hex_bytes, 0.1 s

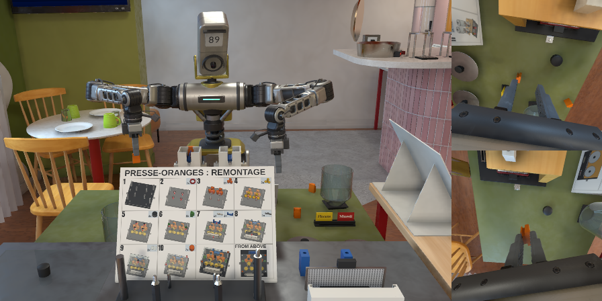R -355 499 1511, -1 100 -1, 29 0 -96, 14. L 191 565 1481, 8 100 -3, 13 2 99, 35. Base. Camera 762, -1 31 95, 100 2 0

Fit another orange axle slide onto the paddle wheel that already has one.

9278497697FE80E87FED47387C29017F879D81BAE4800800800
